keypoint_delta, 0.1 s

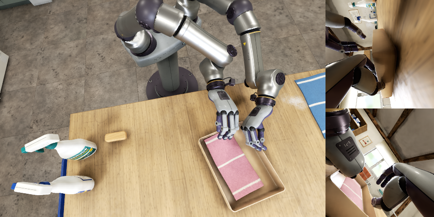R 140 624 137, -12 63 -77, 31 -71 -63, 40, tips 16 23 137, 25 79 138, 5 80 137, -14 80 134. L 275 690 96, 27 46 -84, 89 21 40, 0, tips 17 -43 136, 23 -57 138, 5 -61 138, -12 -53 134. Camera 1619, -12 93 35, 99 13 0

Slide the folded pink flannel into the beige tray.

R497499502499504503501498497t500500500i500501499m500500500r500500500 L500500500t501494498i499505498m500502499r500499500
